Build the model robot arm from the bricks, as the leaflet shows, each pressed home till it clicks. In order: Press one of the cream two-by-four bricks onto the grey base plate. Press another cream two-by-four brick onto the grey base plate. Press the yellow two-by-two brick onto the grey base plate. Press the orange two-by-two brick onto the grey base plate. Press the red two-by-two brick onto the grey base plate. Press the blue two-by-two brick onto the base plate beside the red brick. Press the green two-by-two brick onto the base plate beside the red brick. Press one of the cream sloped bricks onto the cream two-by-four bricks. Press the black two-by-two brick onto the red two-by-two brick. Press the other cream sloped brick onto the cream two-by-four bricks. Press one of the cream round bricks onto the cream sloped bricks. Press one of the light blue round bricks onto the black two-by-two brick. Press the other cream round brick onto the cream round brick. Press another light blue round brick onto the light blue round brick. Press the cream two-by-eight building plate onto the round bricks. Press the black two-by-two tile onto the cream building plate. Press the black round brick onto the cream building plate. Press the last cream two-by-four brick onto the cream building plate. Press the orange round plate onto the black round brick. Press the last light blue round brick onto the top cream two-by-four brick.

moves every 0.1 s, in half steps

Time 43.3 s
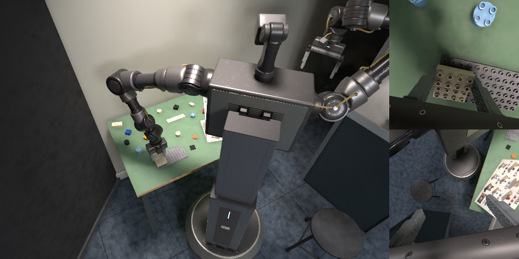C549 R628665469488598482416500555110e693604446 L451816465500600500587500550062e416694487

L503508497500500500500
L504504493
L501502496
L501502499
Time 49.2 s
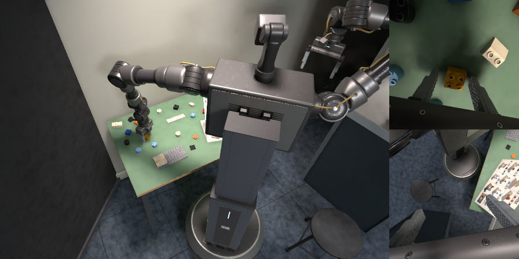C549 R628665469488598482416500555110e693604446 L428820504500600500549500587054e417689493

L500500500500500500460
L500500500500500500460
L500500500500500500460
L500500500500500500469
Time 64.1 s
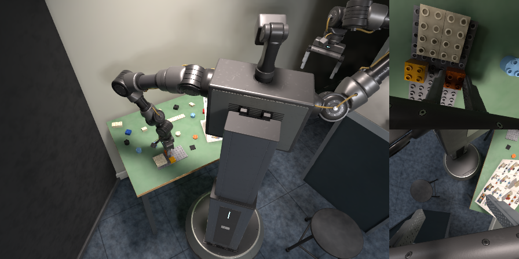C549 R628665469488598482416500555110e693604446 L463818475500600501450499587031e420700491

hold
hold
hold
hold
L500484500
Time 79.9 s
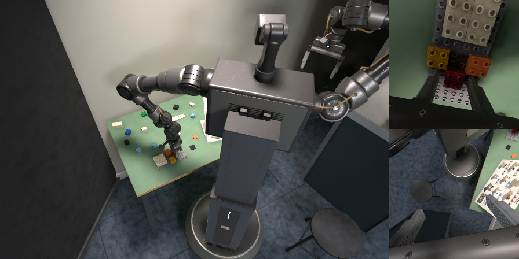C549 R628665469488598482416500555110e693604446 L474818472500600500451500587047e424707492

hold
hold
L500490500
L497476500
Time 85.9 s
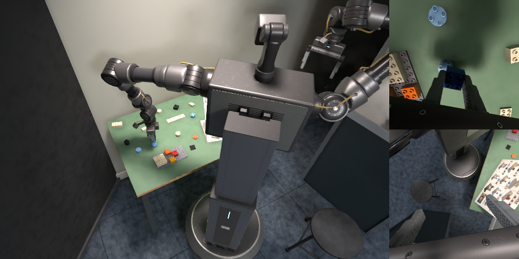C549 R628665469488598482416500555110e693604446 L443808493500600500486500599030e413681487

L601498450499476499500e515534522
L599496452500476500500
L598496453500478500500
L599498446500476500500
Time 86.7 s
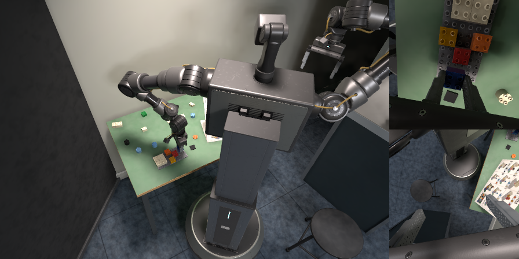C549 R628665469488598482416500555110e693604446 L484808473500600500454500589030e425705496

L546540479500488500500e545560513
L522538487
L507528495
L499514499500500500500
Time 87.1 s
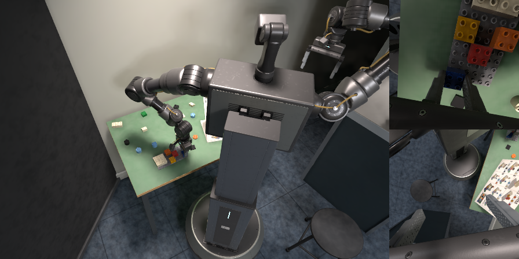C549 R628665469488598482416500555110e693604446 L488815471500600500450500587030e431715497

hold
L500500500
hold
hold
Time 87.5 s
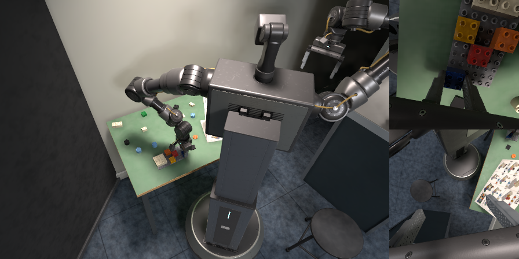C549 R628665469488598482416500555110e693604446 L488815471500600500450500587030e432715497

L500504500
L501508501
hold
L503504500
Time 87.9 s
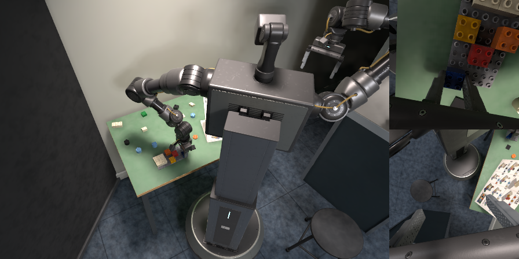C549 R628665469488598482416500555110e693604446 L488817471500600500450500587030e432715497

hold
L501502501
L503500500
L501500499
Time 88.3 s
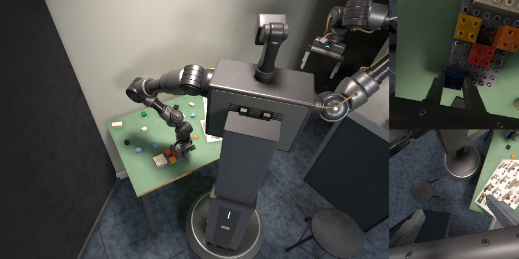C549 R628665469488598482416500555110e693604446 L489817471500600500450500587030e432716497

L496502499
L493502502
L494502500
L497502497
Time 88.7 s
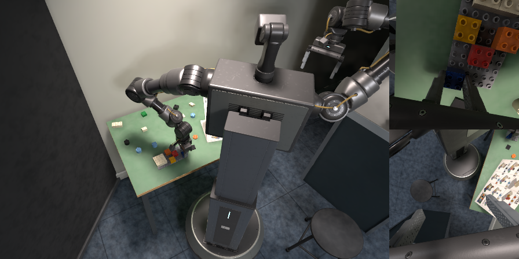C549 R628665469488598482416500555110e693604446 L488817471500600500450500587030e432716497

L500502497
L503502500
L504508501
L501514501
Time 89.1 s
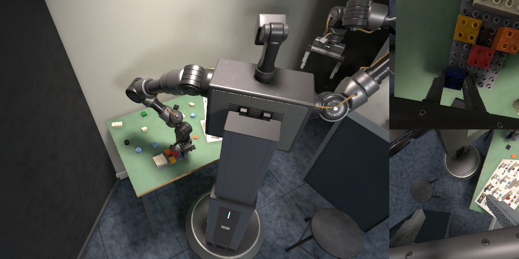C549 R628665469488598482416500555110e693604446 L488818471500600500450500587030e432716497

L501516501
hold
L501514501
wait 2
L500508500
L500504500500500500517
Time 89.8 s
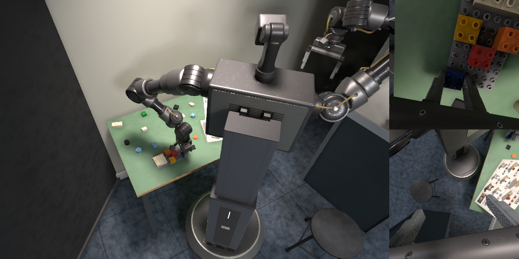C549 R628665469488598482416500555110e693604446 L488818471500600500450500587030e432716497

hold
hold
hold
hold
hold
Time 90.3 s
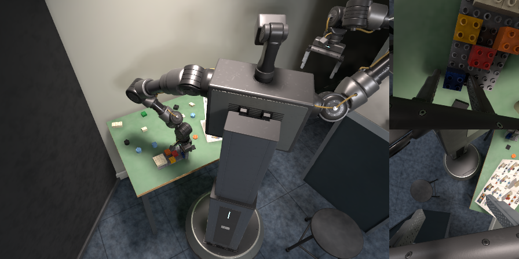C549 R628665469488598482416500555110e693604446 L488819471500600500450500587047e432716497

L500486500
L499472501500500500507
L494456510
L484448521
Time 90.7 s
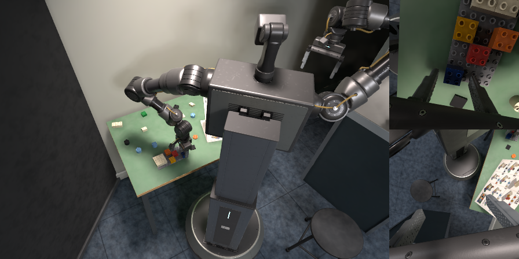C549 R628665469488598482416500555110e693604446 L488813472500600500451500587054e430713497

L466458544500498500500
L449478567
L437494580500498500500
L430500585500498500500
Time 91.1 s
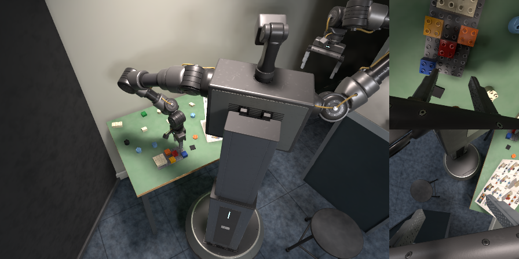C549 R628665469488598482416500555110e693604446 L478807485500600500449500586054e424700498

L428500586500496500500e479444500
L428496586500496500500
L431498583
L432500582500498500500
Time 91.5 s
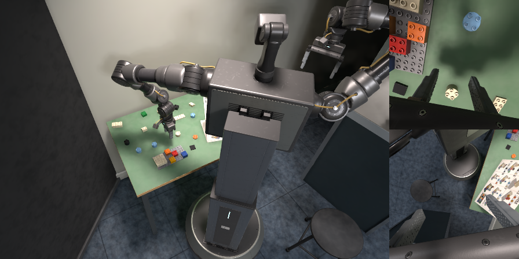C549 R628665469488598482416500555110e693604446 L462807503500600500448500585054e419690497

L432500582500496500500
L430498582
L428498583501498501500
L428498583501496501500
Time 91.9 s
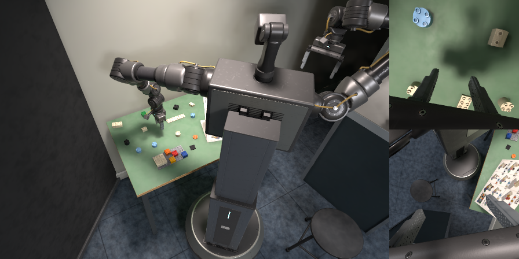C549 R628665469488598482416500555110e693604446 L447807520500600500446500584054e418686497

L428498586
L429498589500498500500
L433500585500498500500
L434502583500496500500
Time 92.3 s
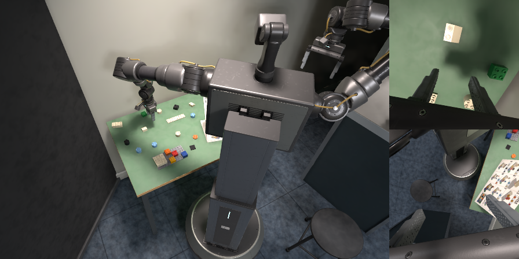C549 R628665469488598482416500555110e693604446 L432807538501600500444500583054e421688502

L440508570e532520539
L452512554500498503500
L471516533
L488518513
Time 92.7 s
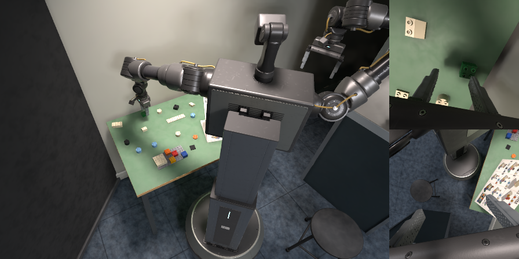C549 R628665469488598482416500555110e693604446 L421809550500600499443501582054e428693509

L497512503501500501500
L500504500
hold
L500500500
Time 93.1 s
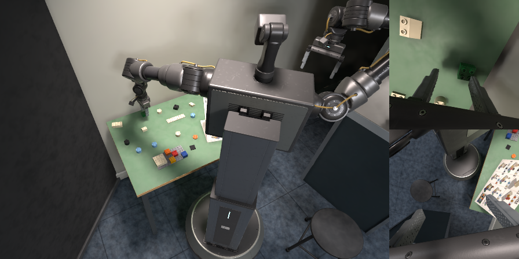C549 R628665469488598482416500555110e693604446 L421811550500600500443500582054e429694509

L499500501501500501496
L492504509509500505500
L487508518516500512500
L483510522522500514500
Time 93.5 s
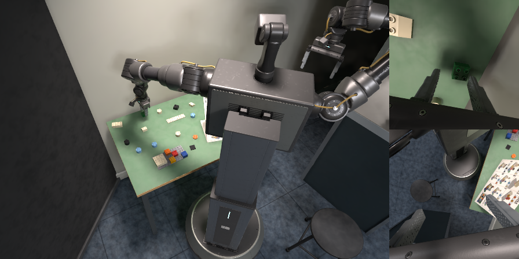C549 R628665469488598482416500555110e693604446 L419812553494600508443490582050e428694508

L484512521521500513500
L489522512513500509500
L499534507
L501530501
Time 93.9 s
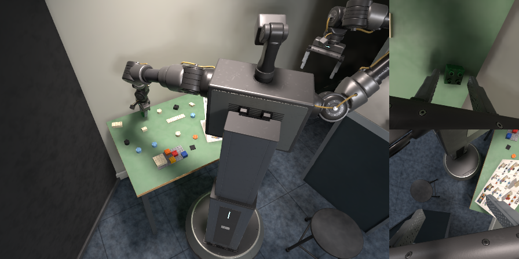C549 R628665469488598482416500555110e693604446 L417816555489598516444481580050e428698507

L500518500
L499510499
L500508500
hold
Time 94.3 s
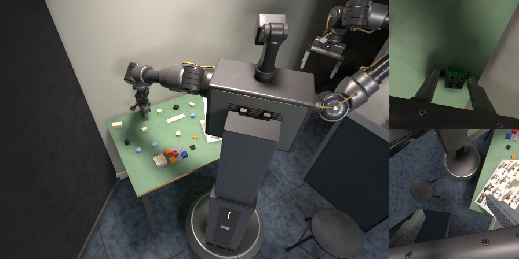C549 R628665469488598482416500555110e693604446 L417820555489598516444481580050e430700508

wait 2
L500500500500500500460
L499500499500500500460
L500500497500500500460
L501498499
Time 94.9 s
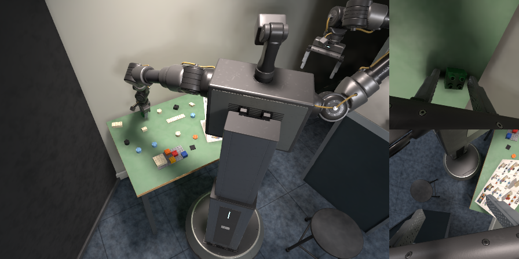C549 R628665469488598482416500555110e693604446 L417820555489598516444481580050e430701508

hold
hold
hold
L500500500500500500460
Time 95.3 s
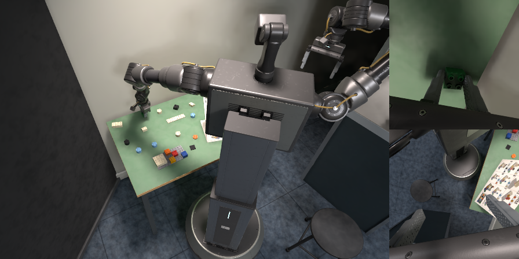C549 R628665469488598482416500555110e693604446 L417819555489598516444481580033e430700508

L500500500500500500466
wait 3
L501494499
L503490497
L508490488
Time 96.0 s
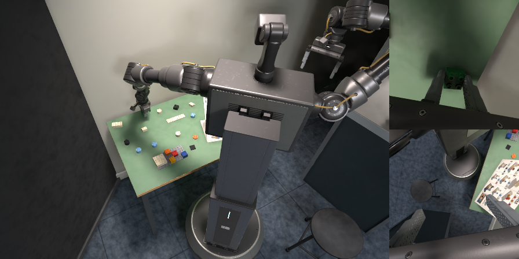C549 R628665469488598482416500555110e693604446 L418819555489598516444481581032e429699507

L514494481
L513500482
L511508488
L505508494
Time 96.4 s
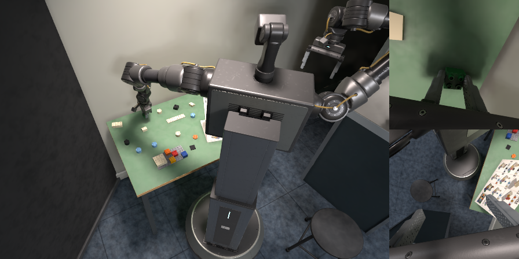C549 R628665469488598482416500555110e693604446 L420818552489598516444481580032e428698506

L501508499500500500515
L500504500500500500513
hold
hold
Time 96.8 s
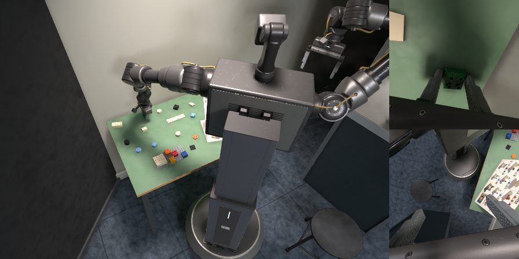C549 R628665469488598482416500555110e693604446 L420819551489598516444481580045e428699506

L500500500499500499500
L500500500490500494500
L500500500482500490500
L500500500479500487500
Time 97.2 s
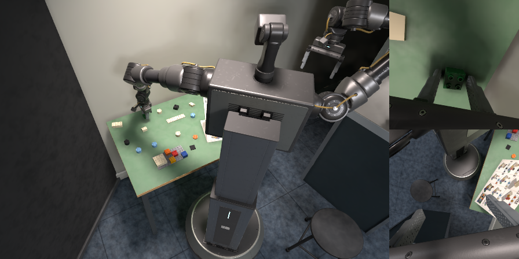C549 R628665469488598482416500555110e693604446 L420820551493599509443488581045e430700508

L500500500481500486500
L500500500487500491500
hold
hold
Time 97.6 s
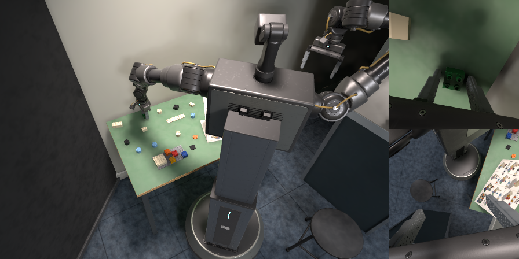C549 R628665469488598482416500555110e693604446 L420820551500600500443500582045e435703512

L500498500500500500460
L500498500500500500460
L500500500500500500460
L500500500500500500466
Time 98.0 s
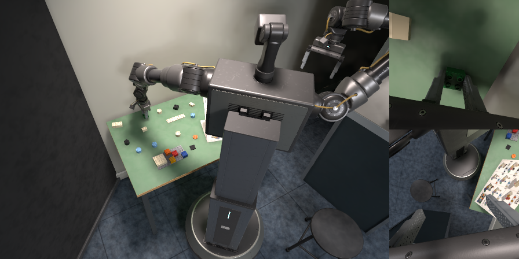C549 R628665469488598482416500555110e693604446 L420819551500600500443500582031e435703512

hold
hold
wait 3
L500488500
L501472499
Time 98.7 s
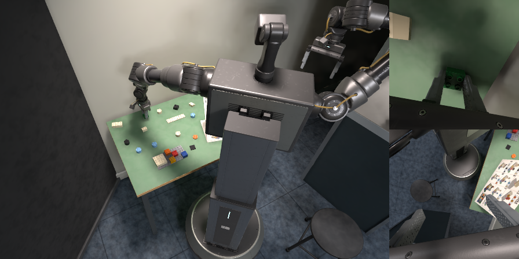C549 R628665469488598482416500555110e693604446 L420819552500600500443500582030e434702512

L508454491
L518446476
L538456454500502500500
L559478434
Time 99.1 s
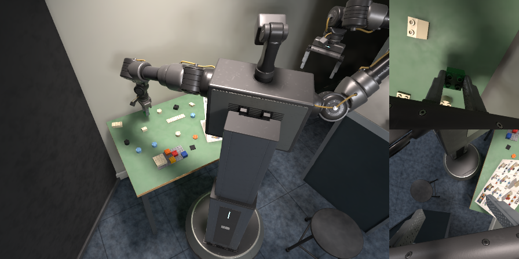C549 R628665469488598482416500555110e693604446 L425809546499600500443500582030e425692506

L571492421e470470468
L577496413500504497500e477478474
L576498415
L574498414499504499500
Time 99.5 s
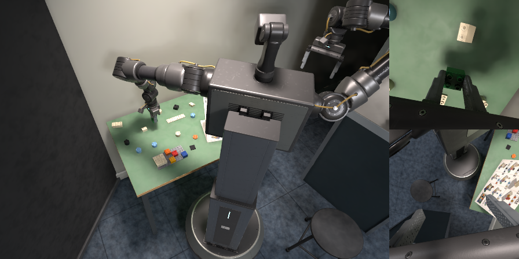C549 R628665469488598482416500555110e693604446 L440808529500600500445500584030e420687500

L574498414
L572498414500504500500
L572498417
L572498419499504499500
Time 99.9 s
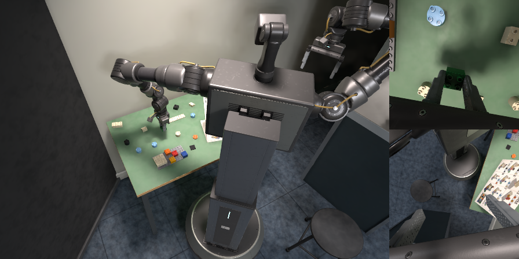C549 R628665469488598482416500555110e693604446 L456807511500600501447499585030e419688497

L576498418
L577498416500504500500
L573500418e522542514
L567506425499502499500
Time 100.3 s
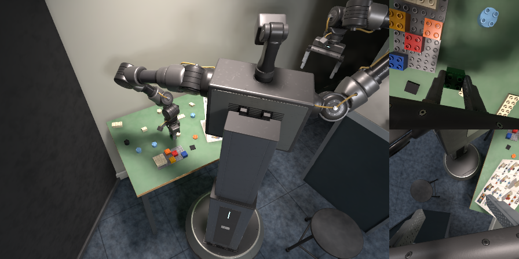C549 R628665469488598482416500555110e693604446 L472807494500600500449500586030e422696499

L551522446499502499500
L533540460
L517540481500502500500
L507530495
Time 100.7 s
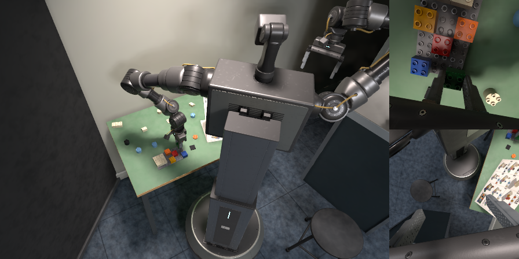C549 R628665469488598482416500555110e693604446 L480813485500600500450500587030e427706500

L501516501
hold
hold
hold
L499502499
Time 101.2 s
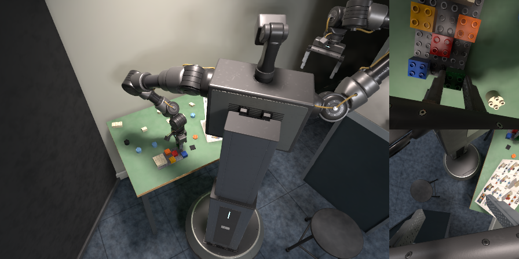C549 R628665469488598482416500555110e693604446 L481815485500600500451500587030e428707500

L497506497
L496506499
L497504500
L499502499
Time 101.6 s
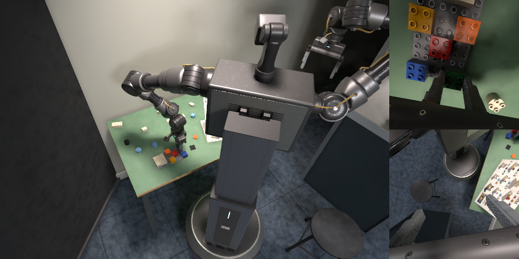C549 R628665469488598482416500555110e693604446 L480817485500600500451500587030e428707500

L497502497
L497500500
L499500504
L504500504
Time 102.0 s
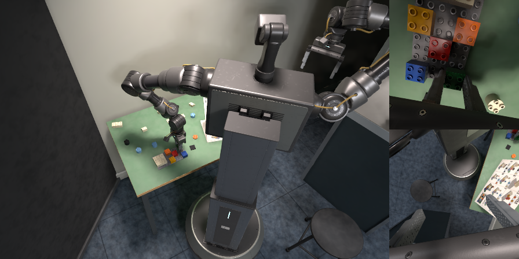C549 R628665469488598482416500555110e693604446 L479817485500600500451500587030e428707499

L508500500
L506500500
L500500503
L497500503
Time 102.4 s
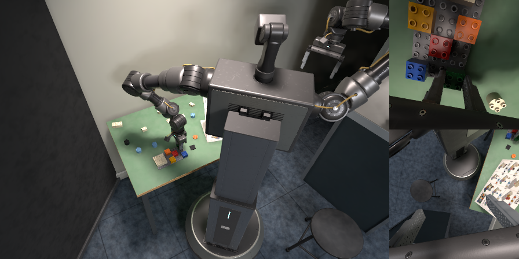C549 R628665469488598482416500555110e693604446 L480817485500600500451500587030e428708500

L496502499
L497508497
L499512499
L499514499
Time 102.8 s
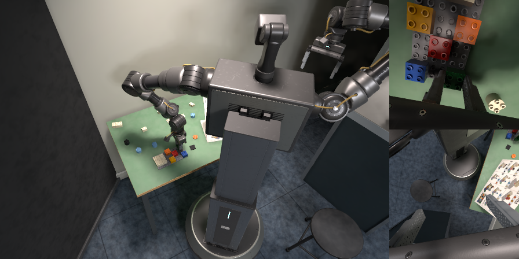C549 R628665469488598482416500555110e693604446 L480817485500600500450500587030e428708499

L499514499
hold
hold
L500504500
L500500500500500500517
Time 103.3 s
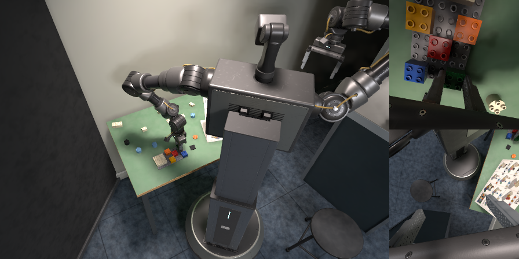C549 R628665469488598482416500555110e693604446 L480818485500600500450500587030e428708499

hold
hold
hold
L501498499
